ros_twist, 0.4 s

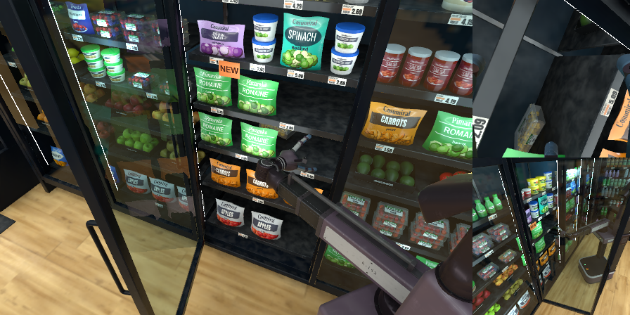R 704 -51 179, 35 -91 -21, -7 20 -98, 142, tips 0 -82 147, 71 41 147, -71 41 147. Camera -148 575 999, 72 -27 -63, -36 -93 -1

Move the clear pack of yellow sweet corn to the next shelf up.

twist: {linear: {x: 0.000, y: 0.000, z: -0.100}, angular: {x: 0.00, y: 0.00, z: 0.00}}
gripper: {position: 0.142}
thumb: {thumb_x: 0.000, thumb_y: 0.000, thumb_z: 0.000}
index: {index_x: 0.000, index_y: 0.000, index_z: 0.000}
middle: {middle_x: 0.000, middle_y: 0.000, middle_z: 0.000}
